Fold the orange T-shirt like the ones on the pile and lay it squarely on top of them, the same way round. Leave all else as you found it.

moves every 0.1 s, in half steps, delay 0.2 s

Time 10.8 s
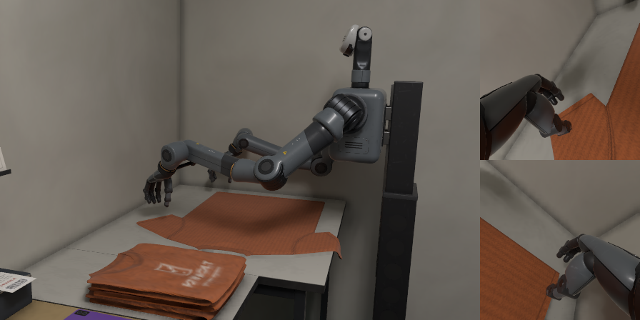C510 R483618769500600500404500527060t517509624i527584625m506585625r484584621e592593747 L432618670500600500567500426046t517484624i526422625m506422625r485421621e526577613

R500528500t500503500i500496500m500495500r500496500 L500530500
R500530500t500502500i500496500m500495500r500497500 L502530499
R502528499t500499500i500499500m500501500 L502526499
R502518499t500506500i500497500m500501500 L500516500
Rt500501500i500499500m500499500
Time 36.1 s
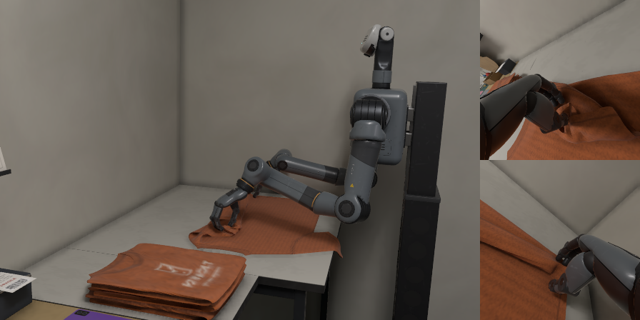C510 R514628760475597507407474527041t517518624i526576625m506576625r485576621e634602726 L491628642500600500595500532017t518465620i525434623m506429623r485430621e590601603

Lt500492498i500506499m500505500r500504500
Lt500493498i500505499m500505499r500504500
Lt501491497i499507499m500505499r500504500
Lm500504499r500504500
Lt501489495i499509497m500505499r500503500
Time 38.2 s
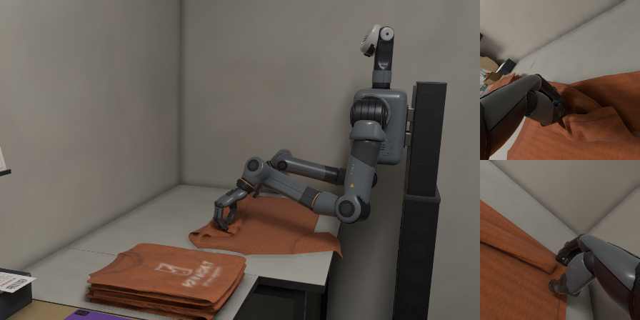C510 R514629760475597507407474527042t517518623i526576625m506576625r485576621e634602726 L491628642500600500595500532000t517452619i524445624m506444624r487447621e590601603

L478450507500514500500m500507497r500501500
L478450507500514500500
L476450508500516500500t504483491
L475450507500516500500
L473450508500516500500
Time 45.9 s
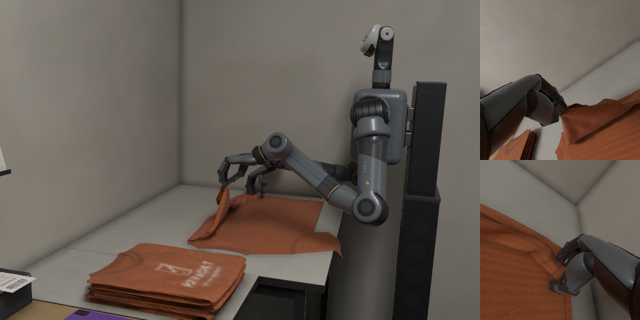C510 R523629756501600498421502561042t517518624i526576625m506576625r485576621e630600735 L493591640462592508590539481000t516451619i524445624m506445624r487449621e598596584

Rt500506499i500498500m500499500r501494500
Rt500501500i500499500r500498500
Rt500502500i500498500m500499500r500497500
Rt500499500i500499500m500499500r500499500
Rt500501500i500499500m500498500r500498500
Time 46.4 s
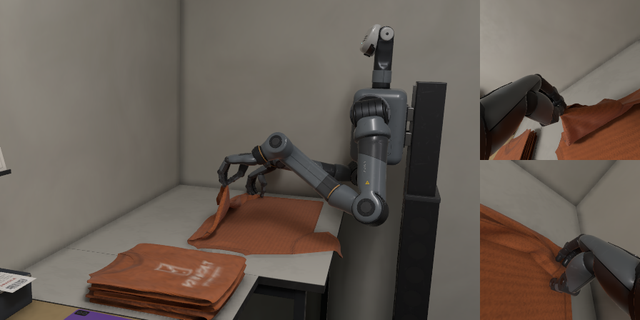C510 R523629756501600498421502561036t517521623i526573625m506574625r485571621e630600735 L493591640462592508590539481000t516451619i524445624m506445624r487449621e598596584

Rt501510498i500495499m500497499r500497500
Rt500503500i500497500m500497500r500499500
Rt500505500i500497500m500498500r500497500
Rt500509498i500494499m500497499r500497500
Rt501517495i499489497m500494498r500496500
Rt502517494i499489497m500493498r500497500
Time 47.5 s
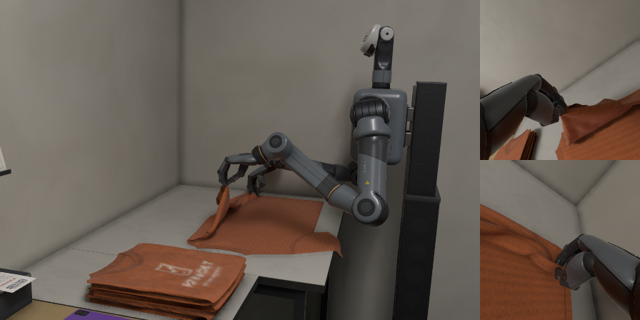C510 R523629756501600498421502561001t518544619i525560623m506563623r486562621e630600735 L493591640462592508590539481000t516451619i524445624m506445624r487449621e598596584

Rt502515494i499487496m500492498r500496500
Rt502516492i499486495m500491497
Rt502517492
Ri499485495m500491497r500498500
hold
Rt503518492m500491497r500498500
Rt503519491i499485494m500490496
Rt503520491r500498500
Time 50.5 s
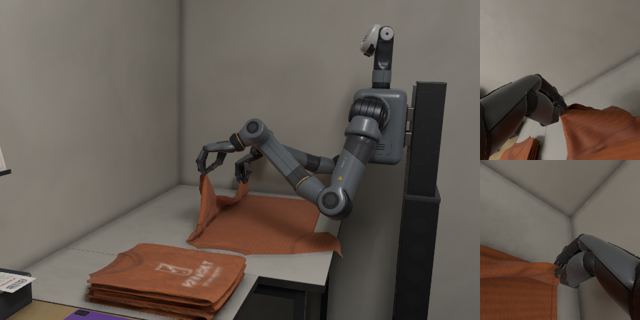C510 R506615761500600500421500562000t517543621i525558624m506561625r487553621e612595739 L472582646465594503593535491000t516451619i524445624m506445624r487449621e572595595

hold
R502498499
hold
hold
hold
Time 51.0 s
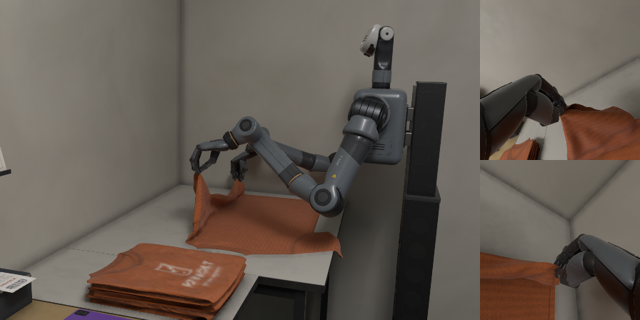C510 R504614762500600500421500562000t517543621i525558624m506561625r487553621e609594740 L469582647466594503594534492000t516451619i524445624m506445624r487449621e569594597

hold
L500500500
R498500501 L498500501 B499500500
R494500502 L494500502 B497500500
R492500503 L492500503 B496500500
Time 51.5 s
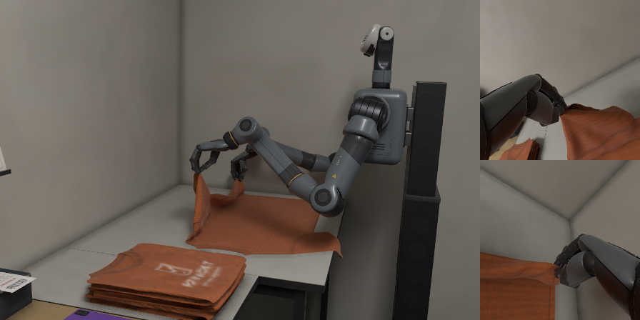C510 R504614762500600500421500562000t517543621i525558624m506561625r487553621e609593740 L469582647466594503594534492000t516451619i524445624m506445624r487449621e569594597

R490498503 L491498504 B494500500
R486498505 L486498505 B492500500
R485498507 L484500505 B491500501
R480498507 L482498506 B490500501
R478500507 L479500509 B488500500
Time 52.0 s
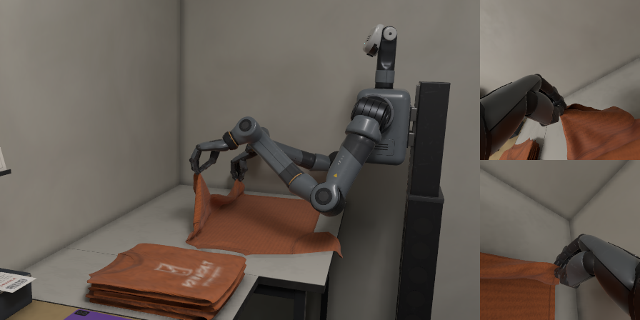C510 R504614762500600500421500562000t517543621i525558624m506561625r487553621e609592739 L469582647466594503594534492000t516451619i524445624m506445624r487449621e569593597

R476500508 L477500510 B487500500
R477500510 L476500511 B486500500
R473498511 L473498511 B485500500
R471500512 L472498509 B484500500
R471500512 L472500509 B484500500
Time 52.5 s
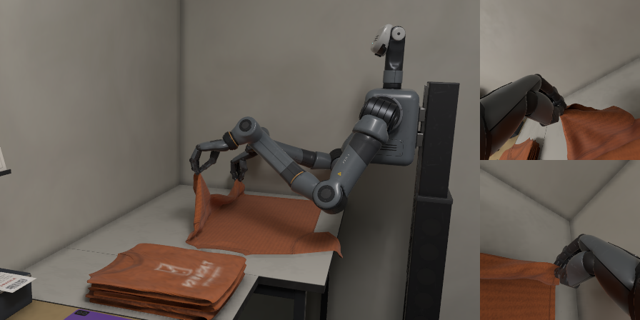C510 R503614762500600500421500561000t517543621i525558624m506561625r487553621e610588738 L469582647466594503594534492000t516451619i524445624m506445624r487449621e571591598

R473498511 L473500511 B484500500
R471498512 L471498512 B484500500
R471500512 L470500510 B484500500
R471500512 L470500510 B484500501
R472500509 L473500511 B484500501
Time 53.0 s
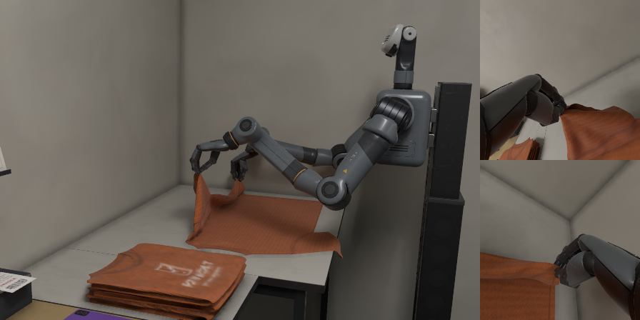C510 R504614762500600500421500561000t517543621i525558624m506561625r487553621e611583735 L469582646466594503594534492000t516451619i524445624m506445624r487449621e574588598

R474498509 L474498509 B485500500
R476498508 L474498509 B486500500
R477500510 L477500510 B487500500
R479500509 L479500509 B489500500
R480500507 L480500507 B490500500
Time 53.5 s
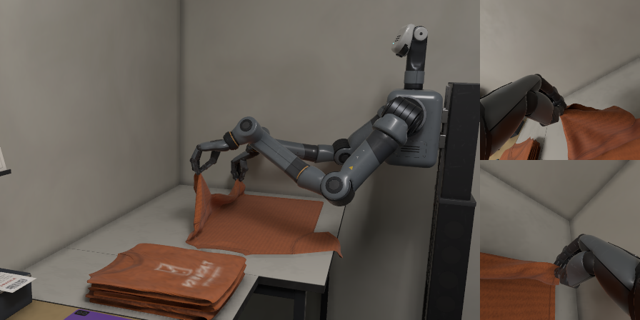C510 R504614762500600500421500561000t517543621i525558624m506561625r487553621e612577733 L469582646466594503594534493000t516451619i524445624m506445624r487449621e577584599

R484500505 L483500508 B491500500
R486500505 L489500506 B492500500
R491500504 L491498504 B494500500
R492498503 L492500503 B496500500
R496500501
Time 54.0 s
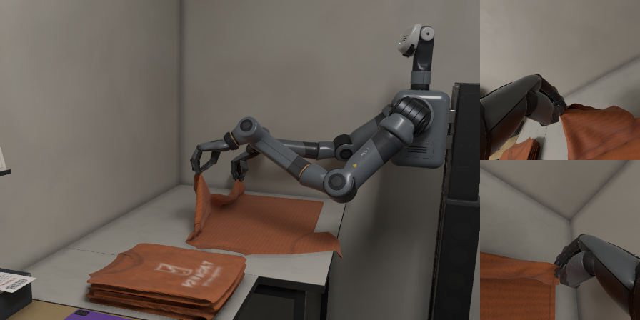C510 R504614762500600500421500561000t517543621i525558624m506561625r487553621e612573731 L469582646466594503594534493000t516451619i524445624m506445624r487449621e579582599

hold
hold
R500500500500502500500
hold
hold
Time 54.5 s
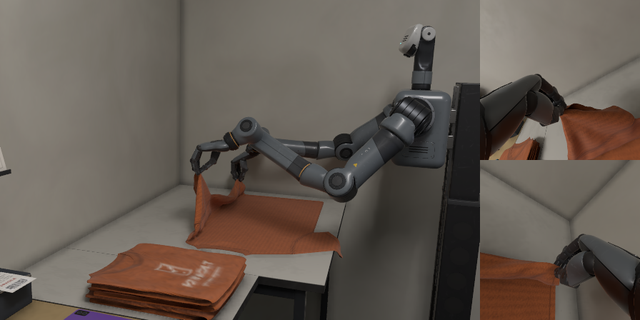C510 R504614762500600500421500562000t517543621i525558624m506561625r487553621e612572731 L469582646466594503594534493000t516451619i524445624m506445624r487449621e579582599

hold
R501502502500488500500 L506500498
R502502503500474500500e513504520 L510500497500502500500
R504502502500470500500 L513500497501504502500
R504502502498470501500 L513498497
R502502503498470501500 L512500496498502501500
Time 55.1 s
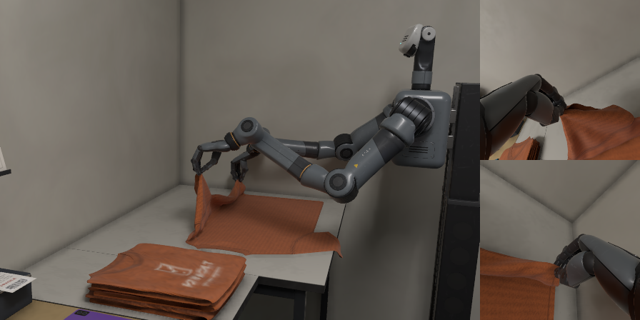C510 R504614762500600501414500552000t517543621i525558624m506561625r487553621e614573734 L471582646466594503594534492000t516451619i524445624m506445624r487449621e580583598

R502504503498470501500 L512500496498502501500
R502504503499470498500 L512500496500502500500
R502502503499470498500 L512500496501502502500
R502500503498470501500 L512502496501504502500
R503502500498472501500 L512500496
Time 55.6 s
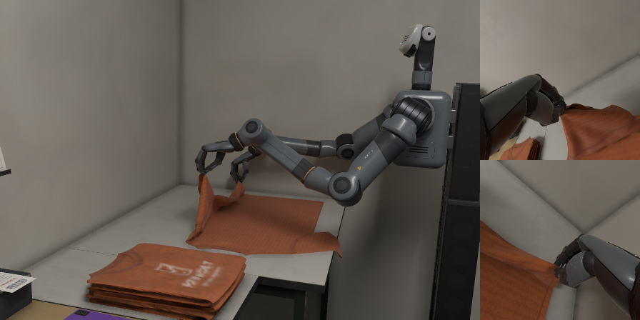C510 R505615763500600500403500526000t517543621i525558624m506561625r487553621e615572737 L474582645465593504593536490000t516451619i524445624m506445624r487449621e583585596

R501500502500484500500 L508498497
hold
R500500500t503521490 L500500500
hold
hold
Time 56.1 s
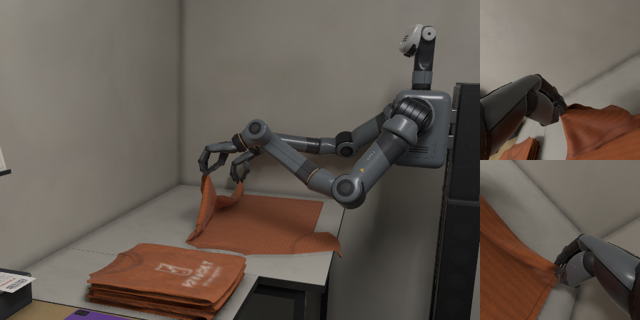C510 R505616763500600501401500510000t518544621i525558624m506561625r487553621e615571739 L476583644464593505593536488000t516451619i524445624m506445624r487449621e584586595

B495500500
B483500500
B473500500
B472500500
B481500500
hold
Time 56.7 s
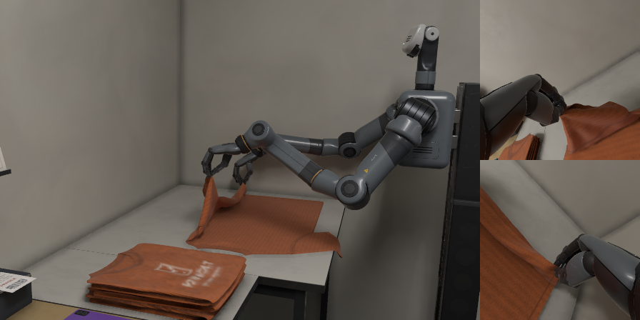C510 R512616760500600500401500510000t518544621i525558624m506561625r487553621e624571736 L483583642465593505593536488000t516451619i524445624m506445624r487449621e593586592

R489512506499498498500
hold
R500500500
hold
hold
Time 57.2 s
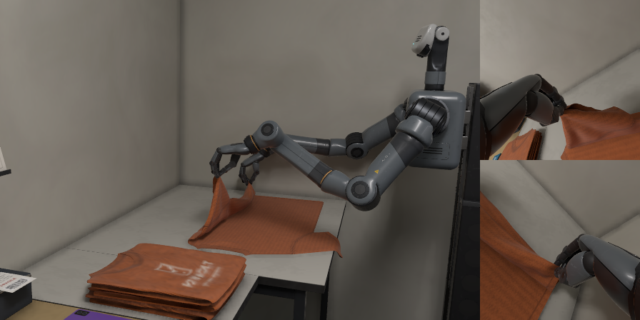C510 R514617760500600500400500510000t518544621i525558624m506561625r487553621e626571735 L485584641465593505593536488000t516451619i524445624m506445624r487449621e594586592

hold
hold
hold
hold
hold
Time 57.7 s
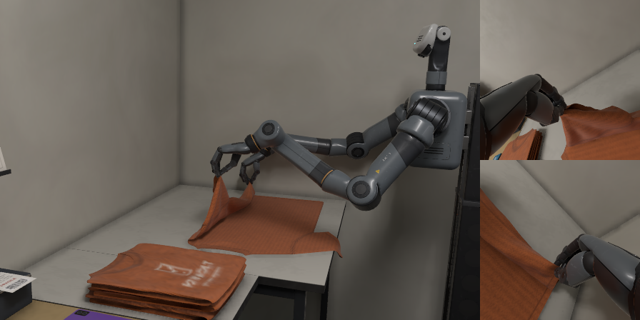C510 R515616759500600500400500509000t518544621i525558624m506561625r487553621e626571735 L486583641464593505593536488000t516451619i524445624m506445624r487449621e594586591

B502500500
B512500500
B527500500
B539500499
B544500499
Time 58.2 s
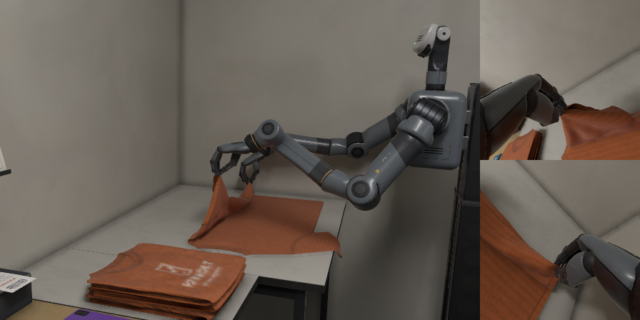C510 R513614760499600500400499509000t518544621i525558624m506561625r487553621e621571737 L484582641464593505592537488000t516451619i524445624m506445624r487449621e589586593

B541500499
B531500499
B515500500
hold
hold
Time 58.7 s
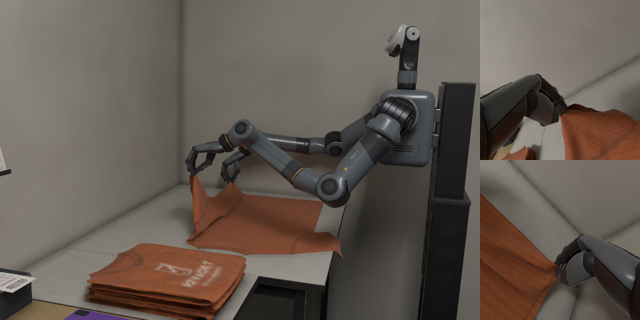C510 R492617768501600500400501510000t518544621i525558624m506561625r487553621e604571743 L463584650465594505593535488000t516451619i524445624m506445624r487449621e572586600

hold
Rm500489495
hold
hold
hold
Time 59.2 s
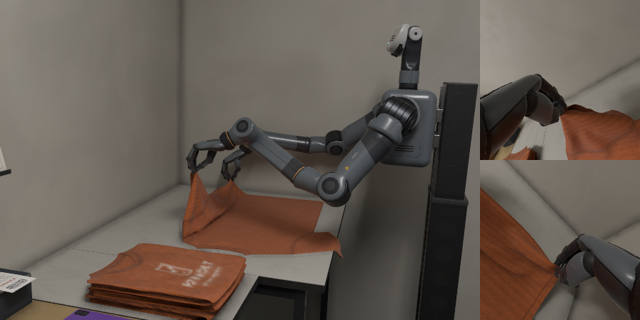C510 R494615767500600500400500510000t518544621i525558624m506561625r487553621e604571743 L465582649464593505592536488000t516451619i524445624m506445624r487449621e573586599

hold
hold
hold
hold
hold
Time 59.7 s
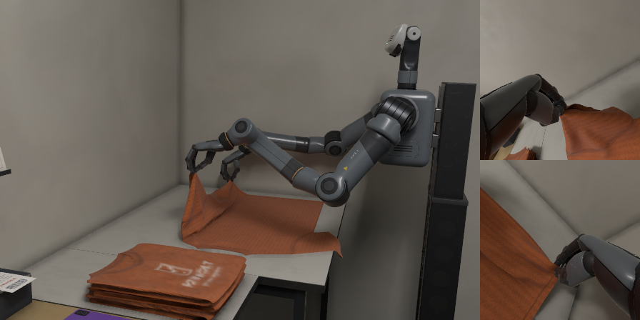C510 R494615767500600500400500510000t518544621i525558624m506561625r487553621e604571743 L465582649464593505592536488000t516451619i524445624m506445624r487449621e573586599

hold
hold
hold
hold
hold
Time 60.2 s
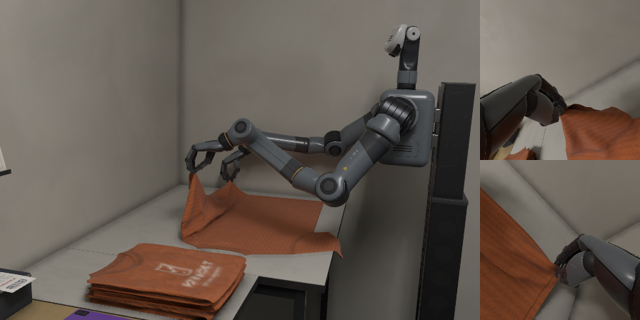C510 R494615767500600500400500510000t518544621i525558624m506561625r487553621e604571743 L465583649464593505593536488000t516451619i524445624m506445624r487449621e572586600

hold
hold
hold
hold
hold
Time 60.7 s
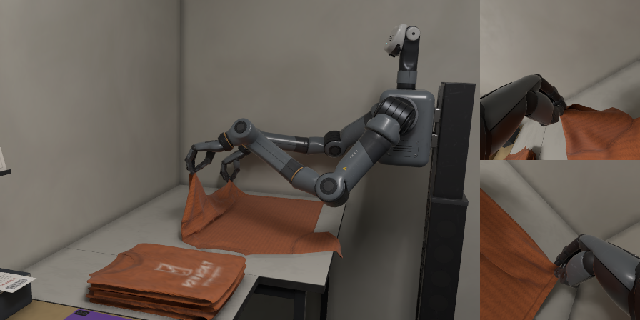C510 R494616767500600500400500510000t518544621i525558624m506561625r487553621e604571743 L465583649464593505593536488000t516451619i524445624m506445624r487449621e572586600

hold
hold
hold
hold
hold
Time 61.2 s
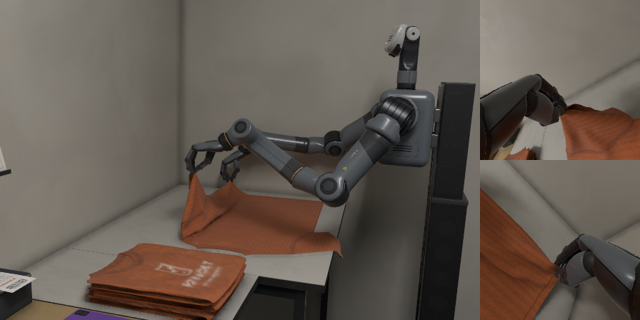C510 R494616767500600500400500510000t518544621i525558624m506561625r487553621e604571743 L464583649464593505593536488000t516451619i524445624m506445624r487449621e572586600

hold
hold
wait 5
R498506501500502500500 L476502505500496500500
R496512501500504500500 L452504509500494500500
R494514502500506500500 L443508514498494501500
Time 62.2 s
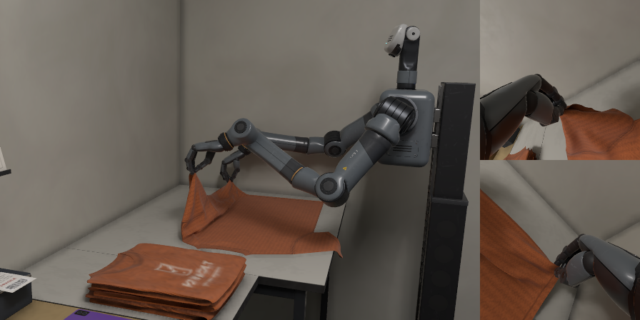C510 R494616767500600500401500510000t518544621i525558624m506561625r487553621e604571743 L463583649464593504593536489000t516451619i524445624m506445624r487449621e571585601

R494514502500506500500 L445512514500494503500
R494514502500504500500 L449512512501492502500
R496512501500504500500 L451514512501492502500
R496512501500506500500 L453520514500494503500
R494512502500506500500 L453526514500494503500
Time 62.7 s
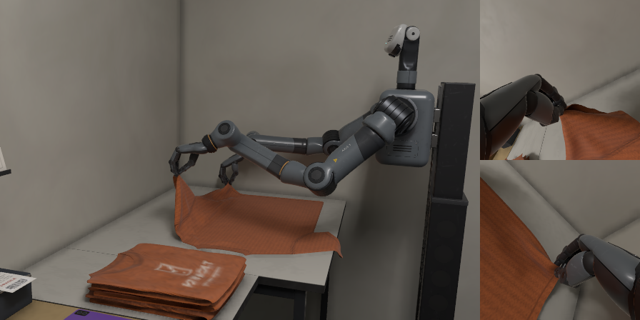C510 R492620768500600500401500515000t517544621i525558624m506561625r487553621e602570741 L448586652464593502593536496000t516451619i524445624m506445624r487449621e563578609

R494512502500506500500 L454532512501494504500
R497514502 L459534512501494504500
R498508501501502502500 L475522507
hold
hold
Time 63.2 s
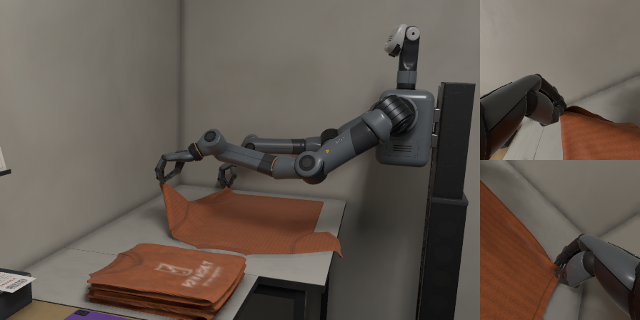C510 R491623768500600500402500519000t517544621i525558624m506561625r487553621e600569740 L436593655462592500592538500000t516451619i524445624m506445624r487449621e558571616

hold
hold
hold
L498500501
hold
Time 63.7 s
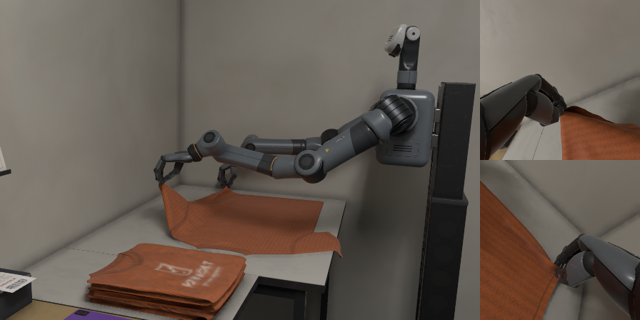C510 R491623768500600500402500519000t517544621i525558624m506561625r487553621e600569740 L436593655461592500592539500000t516451619i524445624m506445624r487449621e558571616

hold
hold
hold
R502492503499502498500 L521484491
R506484505499504498500 L541468484500502500500
R510478503500504500500 L551466478499504498500
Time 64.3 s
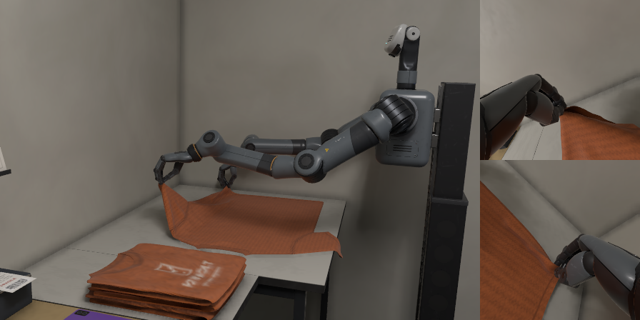C510 R491623769500600500402500520000t517544621i525558624m506561625r487553621e600569740 L438592655461592500592539500000t516451619i524445624m506445624r487449621e559573615

R511482501500504500500 L554468479499504498500
R511486501500504500500 L554472479499504498500
R511486504 L555476480500506497500e525526461
R512488503500502500500 L558478481500508497500
R513490500 L557480482499508498500
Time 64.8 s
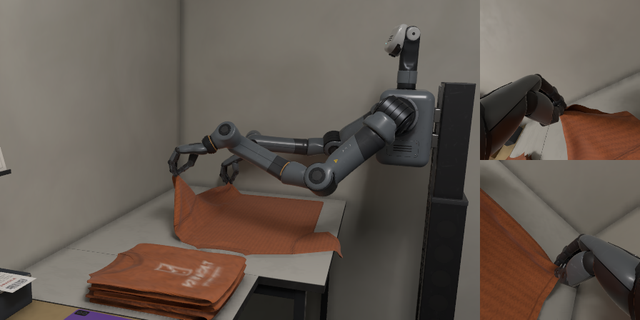C510 R494618770500600500403500523000t517544621i525558624m506561625r487553621e604572742 L452584650462592502592538496000t516451619i524445624m506445624r487449621e566581605

R510494500500502500500 L536488488
hold
hold
hold
R500498500
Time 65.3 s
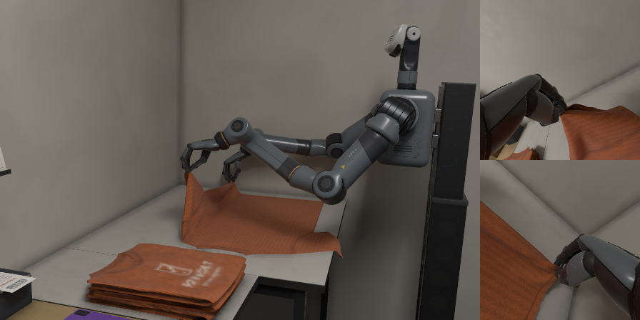C510 R496617770500600500403500525000t517544621i525558624m506561625r487553621e606574742 L460581647462593503592538493000t516451619i524445624m506445624r487449621e570584601

hold
L503496498
L503498498
hold
hold
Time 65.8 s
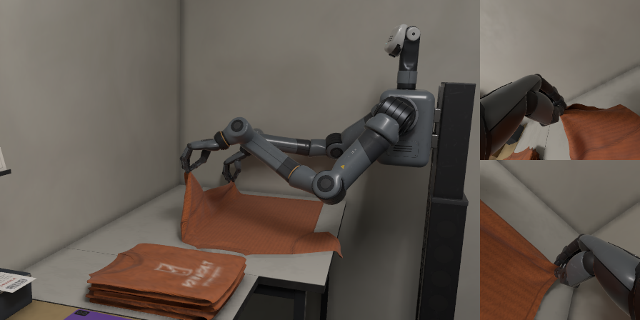C510 R496617770500600500403500525000t517544621i525558624m506561625r487553621e606574743 L460581647463593503592538493000t516451619i524445624m506445624r487449621e570584601

hold
B498500500
B488500500
B474500501
L509492498500500500500 B464500501
R511488494501500502500 B464500502
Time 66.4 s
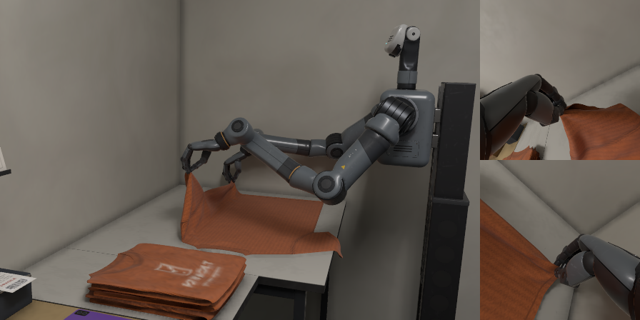C510 R498618769501600499403501525000t517544621i525558624m506561625r487553621e611574741 L462582646463593502593537493000t516451619i524445624m506445624r487449621e576585599

B475500501
hold
L484514505
hold
hold
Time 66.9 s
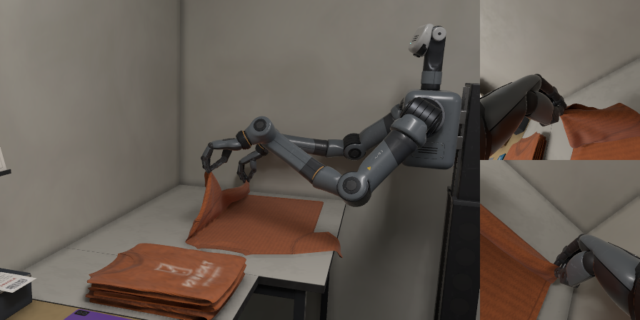C510 R511615763500600500403500524000t517544621i525558624m506561625r487553621e621574737 L477580640462593503592538493000t516451619i524445624m506445624r487449621e586584595

R509490498
hold
hold
hold
hold
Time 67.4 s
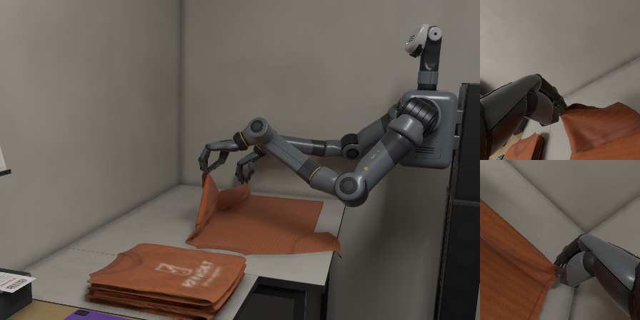C510 R511616764500600500403500524000t517544621i525558624m506561625r487553621e620574737 L476581641463593503592537493000t516451619i524445624m506445624r487449621e585584595

hold
hold
hold
hold
hold
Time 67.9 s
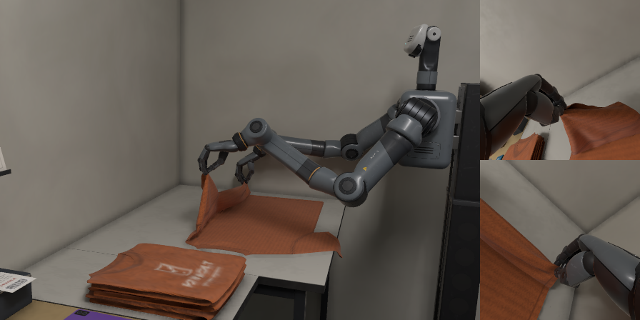C510 R510616764500600500403500524000t517544621i525558624m506561625r487553621e620574737 L476581641463593502593537493000t516451619i524445624m506445624r487449621e585584595

hold
hold
hold
hold
hold
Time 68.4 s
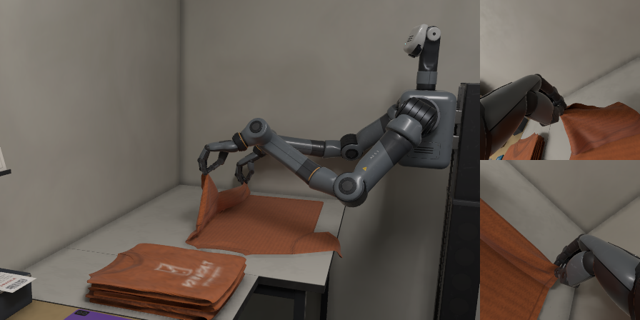C510 R510617764500600500403500524000t517544621i525558624m506561625r487553621e620574737 L476581641463593502593537493000t516451619i524445624m506445624r487449621e585584595

R500504500503500510500 L522508496501504502500
R503506500505500519500 L544516489502506503500
R506506498507502522500 L555520486501508504500
R504506499507502522500 L555520486500508503500
R503510498506502521500t503521490 L550526487500508503500
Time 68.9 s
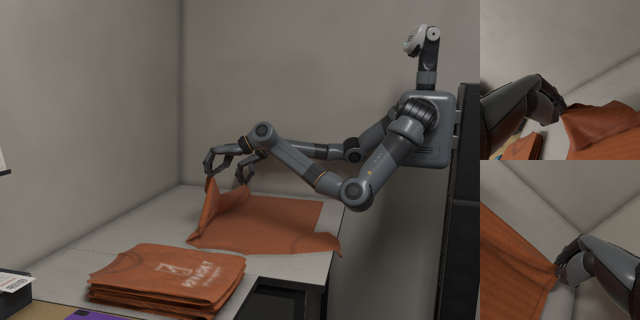C510 R510617764489599503404489525000t517544621i525558624m506561625r487553621e626579737 L483584640461592505591539489000t516451619i524445624m506445624r487449621e592589591

R503512500506502521500 L546530488500506503500
R502512499506500521500r500499500 L546534488501506502500
R504512499506502521500 L546536488502508503500
R506512498506502521500 L544538489501508504500
R506512498505502519500i499482493 L541542488500508503500
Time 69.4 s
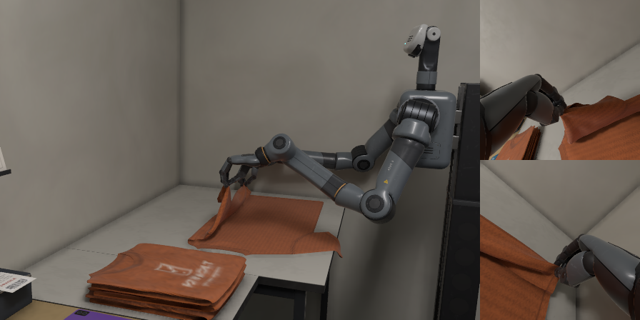C510 R510620764470595509408469525000t517544621i525558625m506561625r487553621e634586734 L496593636459591508589542483000t516451619i524445624m506445624r487449621e607595584

R506512498506502518500 L538546491501506502500
R506514498506502518500m500488495 L534550492501506502500
R508516497505502516500 L532552493501508504500
R506514498505504516500t504522489e514514479 L530554493501508504500
R506512498504502515500 L528556494501508502500
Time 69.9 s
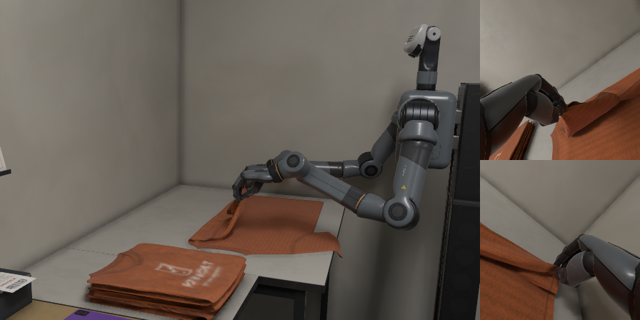C510 R512623764455588514416453525000t517544621i524558625m506560625r487552621e640592729 L506605634456589511586545477000t516451619i524445624m506445624r487449621e622598578

R506514498504500512500 L524556495501508502500
R505512496504502512500 L519558495502506503500
R505510496503502510500 L515556496502506503500
R503508498 L509536498
Le502498493
